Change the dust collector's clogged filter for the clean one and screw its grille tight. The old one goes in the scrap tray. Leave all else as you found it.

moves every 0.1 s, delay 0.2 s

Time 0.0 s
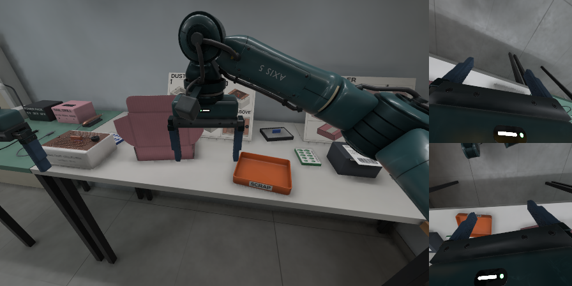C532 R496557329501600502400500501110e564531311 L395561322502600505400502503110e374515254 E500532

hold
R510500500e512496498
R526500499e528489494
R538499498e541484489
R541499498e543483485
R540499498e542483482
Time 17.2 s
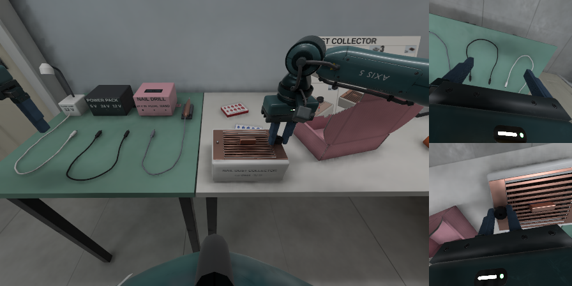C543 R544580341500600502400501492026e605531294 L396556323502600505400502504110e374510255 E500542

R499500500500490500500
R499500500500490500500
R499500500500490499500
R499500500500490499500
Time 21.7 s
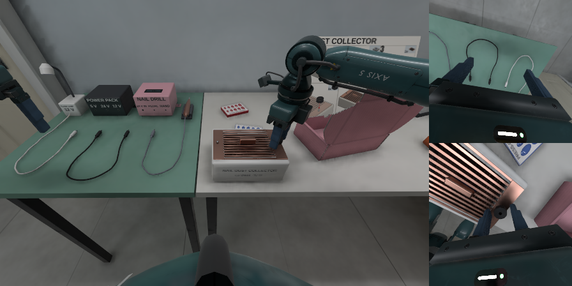C543 R546580337501600499574500567041e605531294 L396556323502600505400502504110e374510255 E500542

hold
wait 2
R500500500500500500496
hold
hold
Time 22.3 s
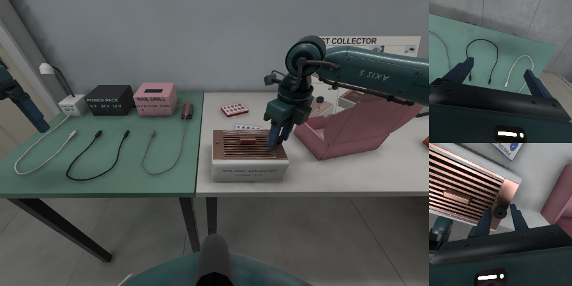C543 R546580337501600499582500557041e605531294 L396557323502600505400502504110e374510255 E500542

R500500500500500500496
hold
R500500500500500500496
hold
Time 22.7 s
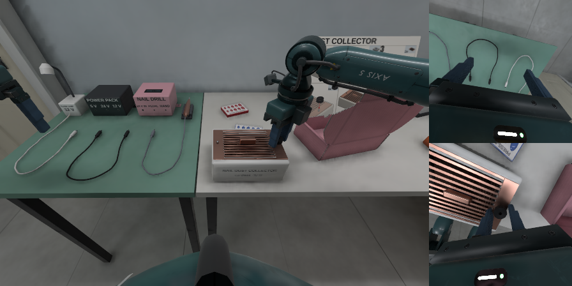C543 R546580337501600499582500557033e605531294 L396557323502600505400502504110e374510255 E500542

R500500500500500500496
hold
R500500500500500500496
hold
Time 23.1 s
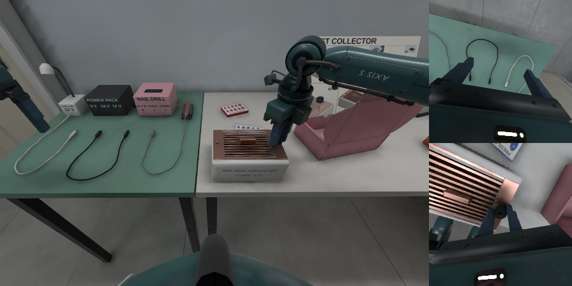C543 R546580337501600499582500557027e605531294 L396557323502600505400502504110e374510255 E500542

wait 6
R500500500500495499500
R500500500500487499500
R500500500500481500500
R500500500500479500500
R500500500500479500500
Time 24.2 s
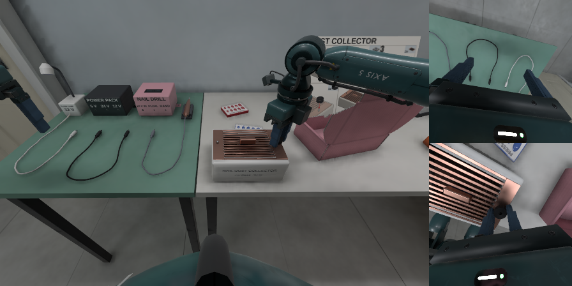C543 R546580337501600499577500564026e605531295 L396557323502600505400502504110e374510255 E500542

R500500500500479500500
R500500500500479500500
R500500500500479500500
R500500500500479500500
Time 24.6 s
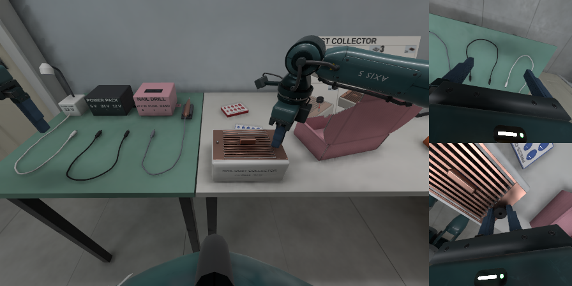C543 R547580338502600499554500584026e605532295 L396556323502600505400502504110e374510255 E500542

R500500500500479500500
R499500500500479500500
R499500500500479500500
R500500500500479500500
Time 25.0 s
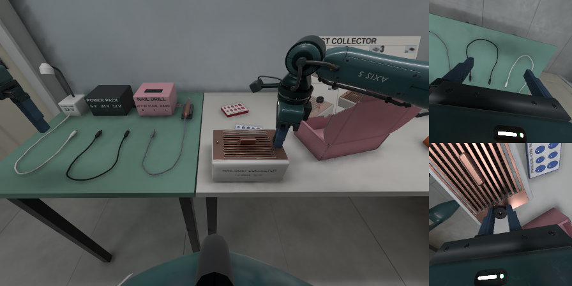C543 R547580338502600500526500597026e605532295 L396557323502600505400502504110e374510255 E500542

R500500500500480500500
R500500500500487500500
hold
hold
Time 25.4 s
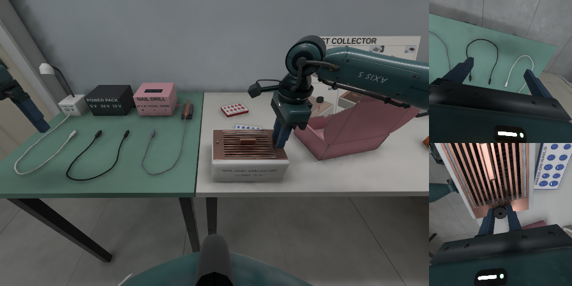C543 R547580339502600500495500600026e605533295 L396557323502600505400502504110e374510255 E500542

R500500500500497500500
R500500500500477500500
R499500500500455500500
R499500500500444500500
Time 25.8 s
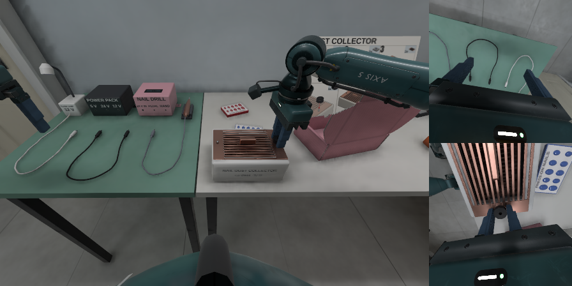C543 R547580339502600500486500599026e605533295 L396557323502600505400502504110e374510255 E500542

R499500500500442500500
R499499500500442499500
R500499500500442499500
R500499500500441500500
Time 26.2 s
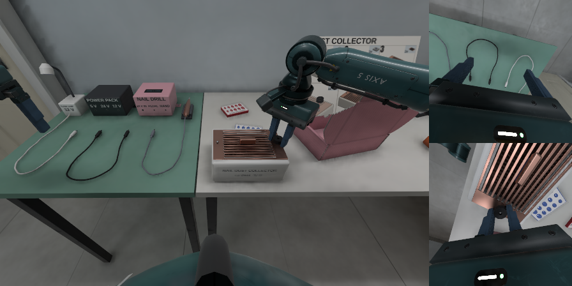C543 R546580341501600502425500567026e605535295 L396556323502600505400502504110e374510255 E500542

R500499500499441500500
R500499500500446499500
R500499500500466499500
R500499500500487500500
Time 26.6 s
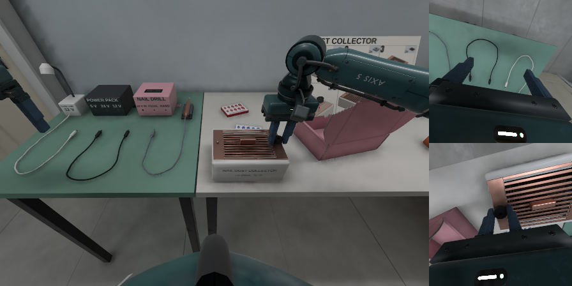C543 R544580341500600502401500487026e605536295 L396557323502600505400502504110e374510255 E500542

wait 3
R500498500
hold
hold
R500500500500500500515
hold
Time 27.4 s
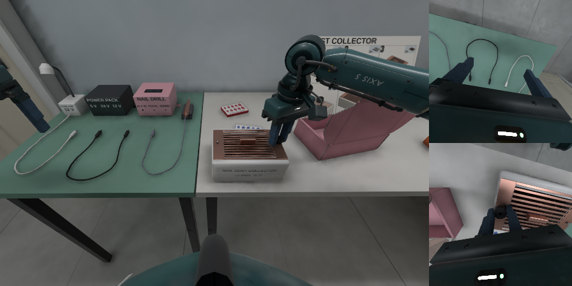C543 R543580341500600502409501458026e605537295 L396557323502600505400502504110e374510255 E500542

hold
hold
hold
hold
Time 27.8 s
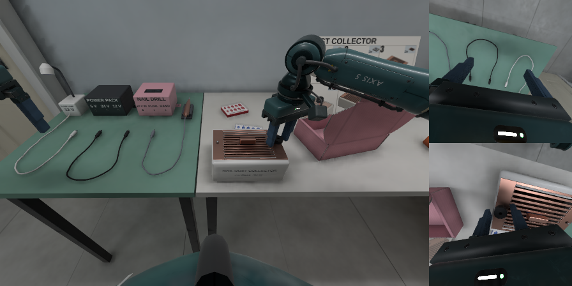C543 R543580341500600502409501458041e605537295 L396557323502600505400502504110e374510255 E500542

R500500500500511500500
R500500499500535500500
R500500499500554500500
R500500500500560500500
R500500500500561500500
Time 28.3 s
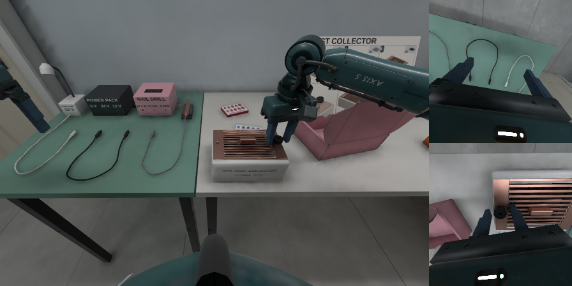C543 R544580341500600502401501490041e605537295 L396557323502600505400502504110e374510255 E500542

R500500500501561500500
R500500500501561501500
R501500500500561501500
R500500499500562501500
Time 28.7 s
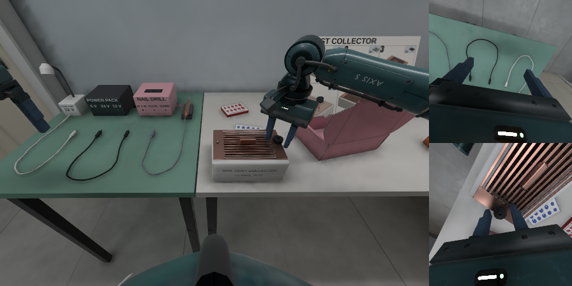C543 R546580341502600502429500571041e605536295 L396557323502600505400502504110e374510255 E500542

R500501499500562500500
R500500500500562500500
R500500501500561500500
R500500500501561500500
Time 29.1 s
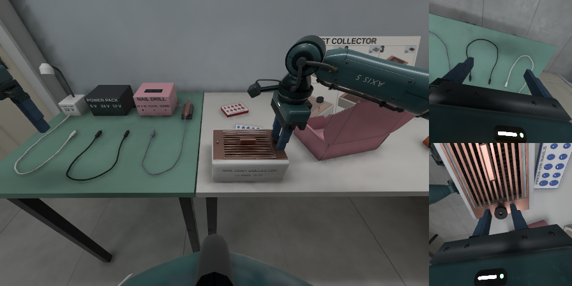C543 R547580339502600500512500599041e605537295 L396557323502600505400502504110e374510255 E500542

R500500500501562500500
R500500500500550500500
R500500500500526500500
R500500500500508500500
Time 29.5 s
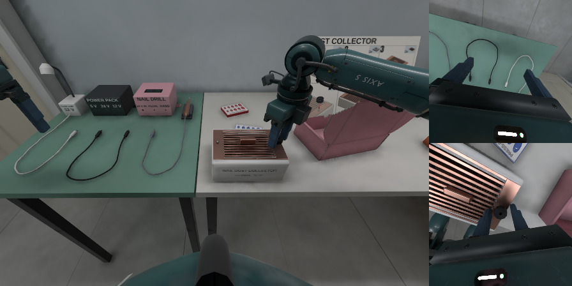C543 R546580337501600499584499554041e605536295 L396556323502600505400502504110e374510255 E500542

hold
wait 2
R500500500500499500496
hold
hold
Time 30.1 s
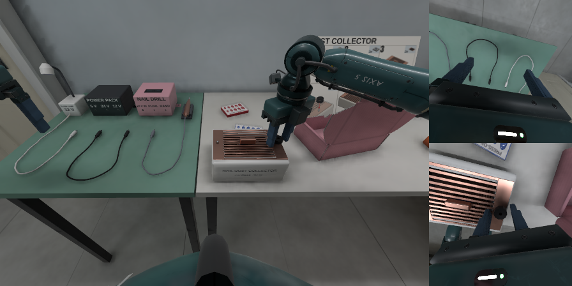C543 R546580337501600499591499541041e605536296 L396557323502600505400502504110e374510255 E500542

R500500500500500500496
hold
R500500500500500500496
hold
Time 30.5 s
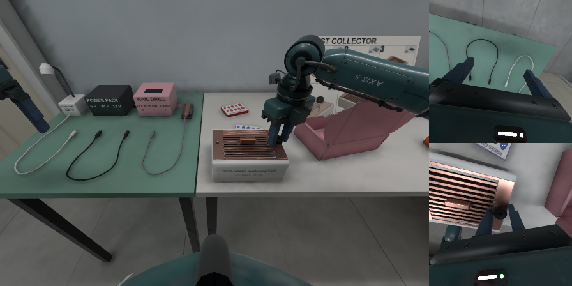C543 R546580337501600499591499542033e605536296 L396557323502600505400502504110e374510255 E500542

R500500500500500500496
hold
R501500500500500500496
hold
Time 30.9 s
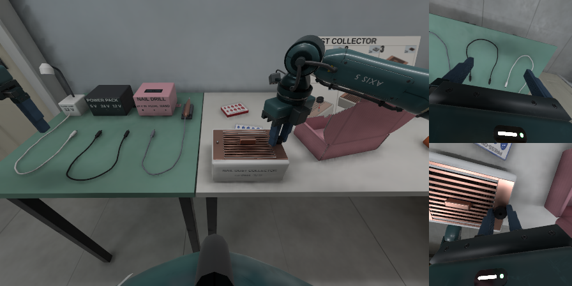C543 R546580337501600499591499542027e605536296 L396557323502600505400502504110e374510255 E500542

hold
hold
R500500500
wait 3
R500500500500490500500
R500500500500468500500
R500500500500450500500
R500500500500443500500
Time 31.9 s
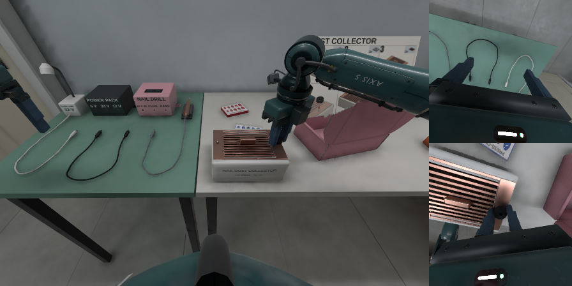C543 R546580337501600499586499552026e605536295 L396557323502600505400502504110e374510255 E500542

R500500500500443500500
R500500500500443499500
R500500500500442499500
R500500500499443499500
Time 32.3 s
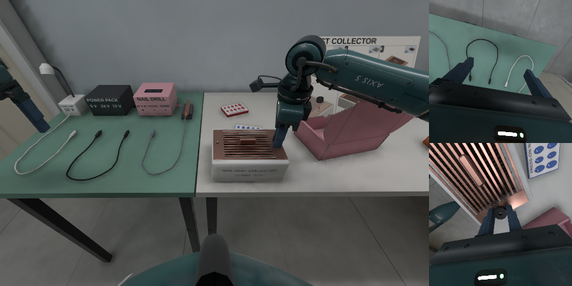C543 R547580339502600500521499598026e605538295 L396557323502600505400502504110e374510255 E500542

R500500500499443500500
R500500500499443500500
R500500500500443500500
R500500500500442500500
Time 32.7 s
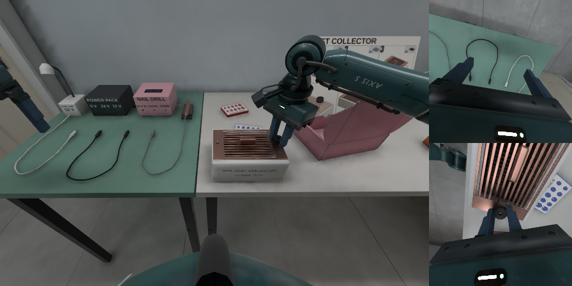C543 R546580340502600501441500581026e605539296 L396557323502600505400502504110e374510255 E500542

R501500500500442499500
R501500500500443499500
R500500500500443499500
R500500500500453499500
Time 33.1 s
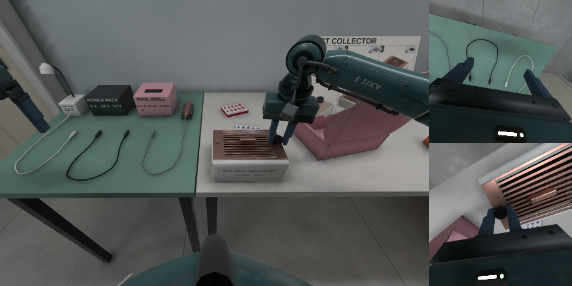C543 R545580341500600502401500510026e605540296 L396557323502600505400502504110e374510255 E500542

R500500500500475500500
R500500500500492500500
hold
hold
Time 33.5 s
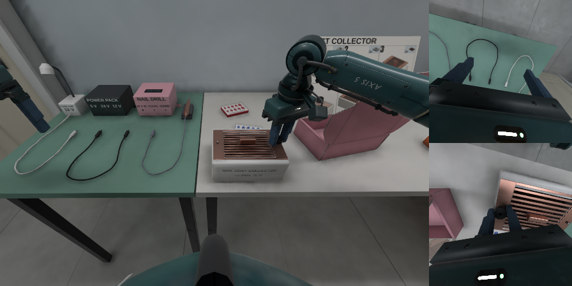C543 R543580341499600502409500458026e605540296 L396557323502600505400502504110e374510255 E500542

R500499500
R500498500
hold
hold
R500500500500500500515
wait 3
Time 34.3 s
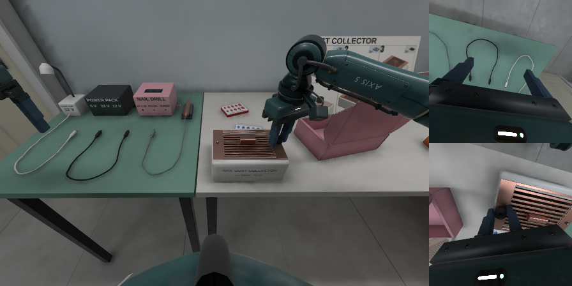C543 R543580341499600502409500458031e605540296 L396556323502600505400502504110e374510255 E500542

hold
hold
R500500500500513500500
R500500500500537500500
R500500500500555500500
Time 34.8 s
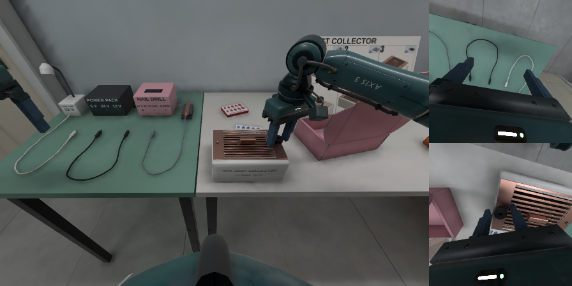C543 R544580341499600502409500459041e605540296 L396557323502600505400502504110e374510255 E500542

R500500500500561500500
R500500500501561500500
R500500500501561500500
R500500500500562501500
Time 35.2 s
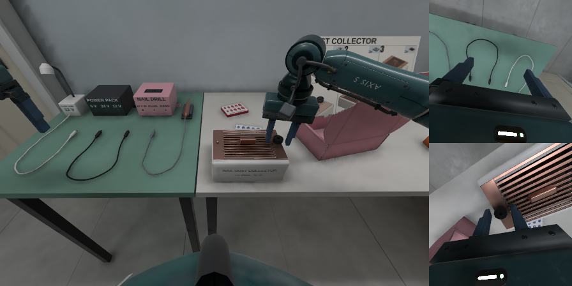C543 R545580341501600502406501535041e605540296 L396557323502600505400502504110e374510255 E500542

R500500501500562501500
R500500500500562500500
R500500500501561500500
R500500500501561500500
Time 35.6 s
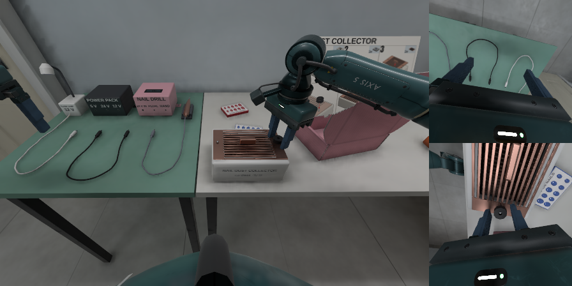C543 R547580340502600501469500595041e605540296 L396556323502600505400502504110e374510255 E500542

R500500500500561500500
R500500500500562501500
R500500500500561501500
R500500499500548500500
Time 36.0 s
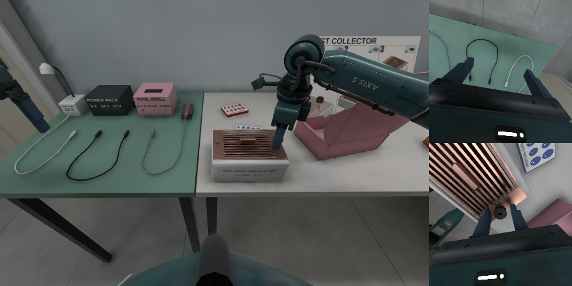C543 R547580338502600499555500583041e604541296 L396557323502600505400502504110e374510255 E500542

R500500499500524500500
R500500500
hold
hold
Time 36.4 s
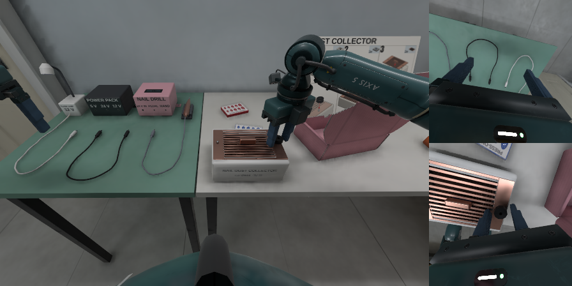C543 R546580337501600498591500542041e604541296 L396557323502600505400502504110e374510255 E500542

hold
R500500500500500500496
hold
R500500500500500500496
hold
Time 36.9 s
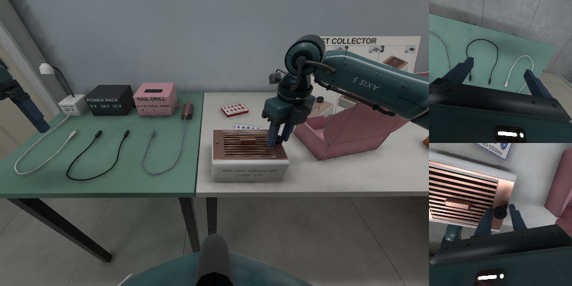C543 R546580337501600499591500542037e604541296 L396557323502600505400502504110e374510255 E500542

R500500500500500499496
hold
R500500500500500500496
hold
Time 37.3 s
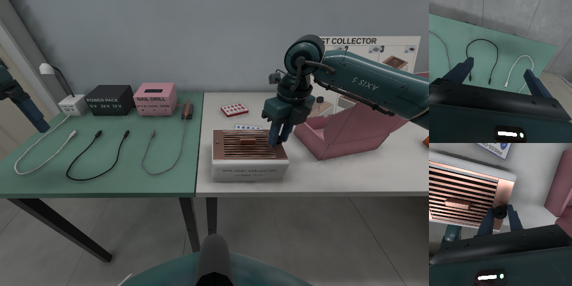C543 R546580337502600498591499542029e604541296 L396556323502600505400502504110e374510255 E500542

R500500500500500500496
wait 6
R500500500500487500500
R500500500500465500500
R500500500500449500500
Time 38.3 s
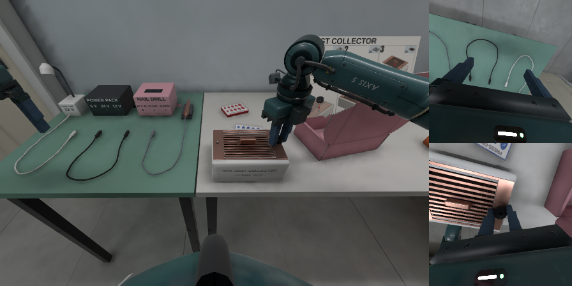C543 R546580337501600498591499542026e604541296 L396557323502600505400502504110e374510255 E500542

R500500500500444500500
R500500500500443500500
R500500500500443500500
R500500500500443499500
